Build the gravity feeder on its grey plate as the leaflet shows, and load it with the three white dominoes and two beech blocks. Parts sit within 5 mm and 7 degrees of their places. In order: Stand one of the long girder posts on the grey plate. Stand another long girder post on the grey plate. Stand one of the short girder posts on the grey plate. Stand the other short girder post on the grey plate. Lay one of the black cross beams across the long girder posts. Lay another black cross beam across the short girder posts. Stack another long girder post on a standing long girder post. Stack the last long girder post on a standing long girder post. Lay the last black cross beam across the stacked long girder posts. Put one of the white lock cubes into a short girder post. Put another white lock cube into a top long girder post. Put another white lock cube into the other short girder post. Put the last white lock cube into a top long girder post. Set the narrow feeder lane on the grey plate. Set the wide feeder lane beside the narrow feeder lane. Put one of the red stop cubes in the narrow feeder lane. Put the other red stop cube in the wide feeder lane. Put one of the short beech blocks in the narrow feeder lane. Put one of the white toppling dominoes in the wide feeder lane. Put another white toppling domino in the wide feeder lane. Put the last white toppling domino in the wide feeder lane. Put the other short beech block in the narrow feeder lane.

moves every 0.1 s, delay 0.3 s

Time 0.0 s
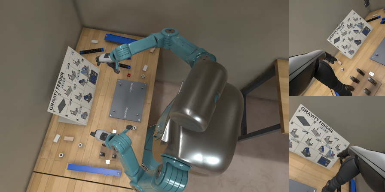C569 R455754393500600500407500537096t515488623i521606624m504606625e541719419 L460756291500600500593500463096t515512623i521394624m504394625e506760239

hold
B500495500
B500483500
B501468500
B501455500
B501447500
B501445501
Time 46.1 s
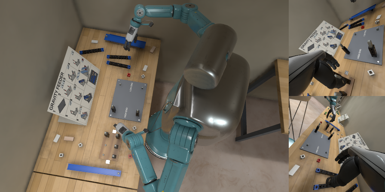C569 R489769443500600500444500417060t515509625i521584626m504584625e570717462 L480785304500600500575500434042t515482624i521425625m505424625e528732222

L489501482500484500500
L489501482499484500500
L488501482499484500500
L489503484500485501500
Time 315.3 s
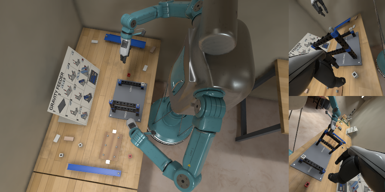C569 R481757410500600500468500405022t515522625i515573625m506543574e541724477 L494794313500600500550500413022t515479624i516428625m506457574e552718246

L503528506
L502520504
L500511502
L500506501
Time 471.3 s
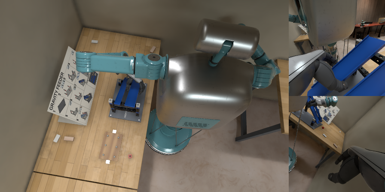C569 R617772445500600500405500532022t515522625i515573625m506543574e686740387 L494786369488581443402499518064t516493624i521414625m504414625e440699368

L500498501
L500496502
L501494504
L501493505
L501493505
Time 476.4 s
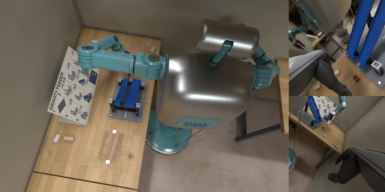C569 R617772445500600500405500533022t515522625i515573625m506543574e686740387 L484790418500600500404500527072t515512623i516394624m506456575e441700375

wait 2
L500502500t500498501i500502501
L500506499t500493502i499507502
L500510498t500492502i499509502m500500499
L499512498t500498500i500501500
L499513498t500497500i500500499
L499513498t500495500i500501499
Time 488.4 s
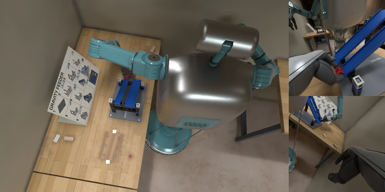C569 R617772445500600500405500533022t515522625i515573625m506543574e686740387 L482804403493583445401501515007t516469624i516439626m506455563e449711395

Li500499500
L500502499t500501500i500498500
Lt500502500i500497500
Lt500503500
Lt499507500i499492500m500501504
Lt499507500i499492499
Lt499507500i499495500m500501508
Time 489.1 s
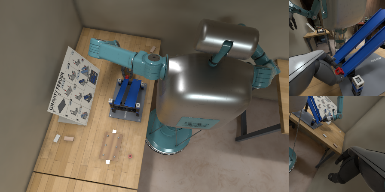C569 R617772445500600500405500532022t515522625i515573625m506543574e686740387 L482805403493583445401501515010t516471624i516437626m506455563e450712395

Lt500501500i500499500m500500506
Lt500498500i500502500m500500503
L500498501m500500502
L500496503i500501500m500500502
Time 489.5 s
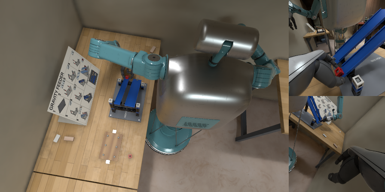C569 R617772445500600500405500532022t515522625i515573625m506543574e686740387 L482805403493583445401501515021t515478624i515429625m506456568e450712395

L500495504
L500494504m500500502
L500494504
L500493505t500501500i500499500
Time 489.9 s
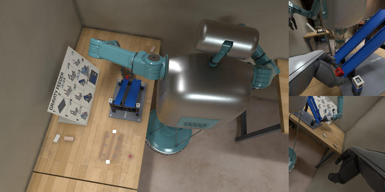C569 R617772445500600500405500532022t515522625i515573625m506543574e686740387 L482804403493583445401501515018t515476624i515430625m507457572e449711395

L500493505e501495503
L500491506t500502500i500499500
L501490507
L501491506i500499500
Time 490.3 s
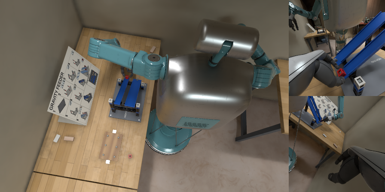C569 R617772445500600500405500533022t515522625i515573625m506543574e686740387 L482801405493583445401501515018t515476624i515430626m507457574e449710395

L500492505
L500495503
hold
hold
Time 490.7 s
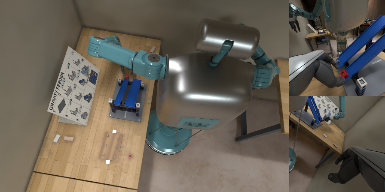C569 R617772445500600500405500532022t515522625i515573625m506543574e686740387 L482798408493583445401501515021t515478624i515428626m507457574e449708395

L496498501501497501500
L492495503503494501500
L487492504505491502500
L485490505507489503500
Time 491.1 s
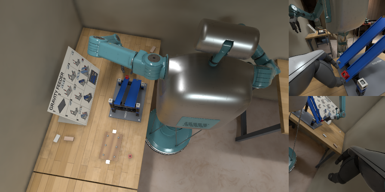C569 R617772445500600500405500532022t515522625i515573625m506543574e686740387 L482796408493583445401501515021t515478624i515428626m507457574e449708395

L483488506508487503500
L483487507508487503500
L484487506508487503500
L484488505507488503500
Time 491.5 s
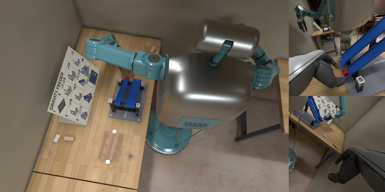C569 R617772445500600500405500532022t515522625i515573625m506543574e686740387 L478793410497587450400498503021t515478624i515428626m507457574e446705388

L483489504507488503500
L482489504508487503500
L483491502508487503500
L483492500508488503500
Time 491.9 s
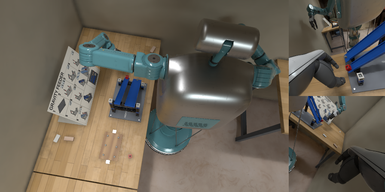C569 R617772445500600500405500532022t515522625i515573625m506543574e686740387 L471788414501592460401495484021t515478624i515428626m507457574e442700377

L482494498508488504500
L481496497507487504500e500497471
L481497495507487503500
L482496494508487503500
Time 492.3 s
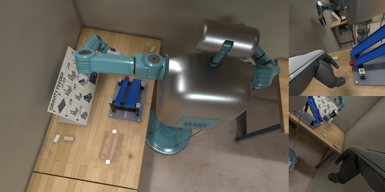C569 R617772445500600500405500533022t515522625i515573625m506543574e686740387 L464784415504596472406494466021t515478624i515428626m507457574e440697366

L482495493508488503500
L481496493508488503500
L481496494508487503500
L483496495507488503500
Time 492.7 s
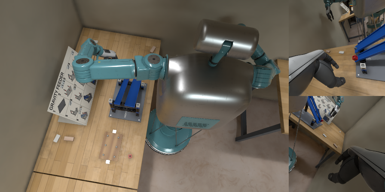C569 R617772445500600500405500533022t515522625i515573625m506543574e686740387 L456783414503599483415494448021t515478624i515428626m507457574e440696354

L487497496506490503500
L491499497505493502500
L495500499503496501500
L498500500
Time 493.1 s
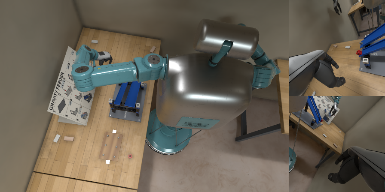C569 R617772445500600500405500533022t515522625i515573625m506543574e686740387 L448781412501600495426498433021t515478624i515428626m507457574e442694344

hold
hold
B499500503
B495502512
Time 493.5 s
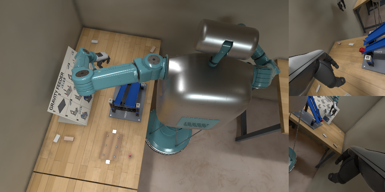C569 R617772445500600500405500533022t515522625i515573625m506543574e686740387 L446781412500600500430500428021t515478624i515428626m507457574e443694340

B490504525
B485506539
B480507551
L500500499 B476508560
B474509566
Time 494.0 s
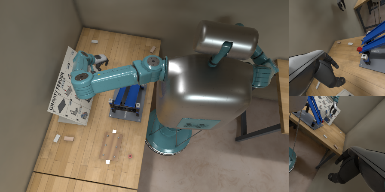C569 R613772445500600500404500529022t515522625i515573625m506543574e683740390 L443781406500600500433500426021t515478624i515428626m507457574e442694333

B472510571
B471510574
B471510574
B473509570
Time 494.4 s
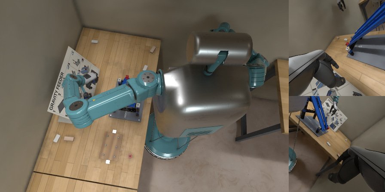C569 R591772440500600500401500512022t515522625i515573625m506543574e670740398 L430781371500600500447500415021t515478624i515428626m507457574e443694300

B475509565
B478508557
B481507548
B486505536
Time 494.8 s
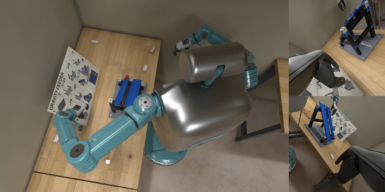C569 R564772428500600500401500489022t515522625i515573625m506543574e651740406 L423781326500600500467500405021t515478624i515428626m507457574e451694260

B491503523
B496501510
hold
hold
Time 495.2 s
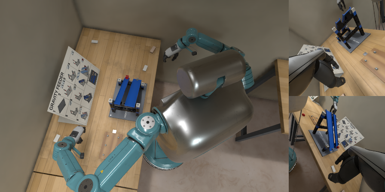C569 R548772417500600500403500475022t515522625i515573625m506543574e638740408 L424781295500600500482500402021t515478624i515428626m507457574e462694234

hold
hold
L506502498500503500500
L513505497500507500500
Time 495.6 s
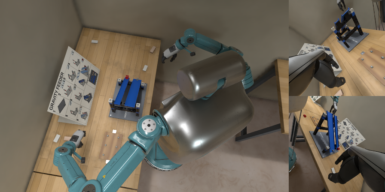C569 R547772417500600500404500473022t515522625i515573625m506543574e636740408 L425781292500600500484500401021t515478624i515428626m507457574e464694231

L519507494500511500500
L523509492500514500500
L526509492500515500500
L527509493500515500500
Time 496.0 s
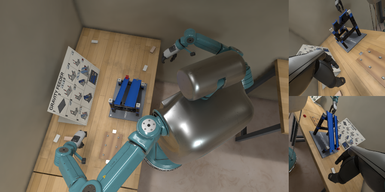C569 R547772417500600500404500473022t515522625i515573625m506543574e636740408 L427782291500600500479500402021t515478624i515428626m507457574e464694231

L526509493500515500500
L527509492500516499500
L527510491500516499500
L528510491500516499500
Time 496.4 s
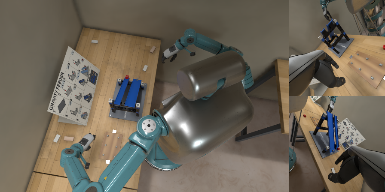C569 R547772416500600500404500473022t515522625i515573625m506543574e636740408 L437785287499600500459500409021t515478624i515428626m507457574e466695229

L527509491500515500500
L527509492500515500500
L527508492500515500500
L526508492500516500500
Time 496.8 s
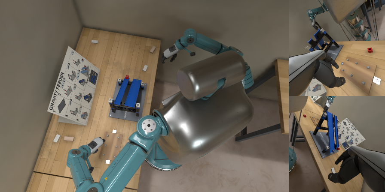C569 R547772416500600500404500473022t515522625i515573625m506543574e636740408 L449789283500600500440500420021t515478624i515428626m507457574e467695228

L526508491500516499500
L526510491500515499500
L527512493500514500500
L526513496500512500500
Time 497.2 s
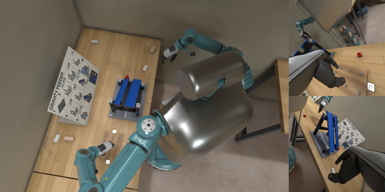C569 R547772416500600500404500473022t515522625i515573625m506543574e636740408 L460793279500600500423500436021t515478624i515428626m507457574e468694228

L525514496500511500500
L525515496500511500500e483500513
L525515496500511500500e477499518
L525514497500510499500e476501520
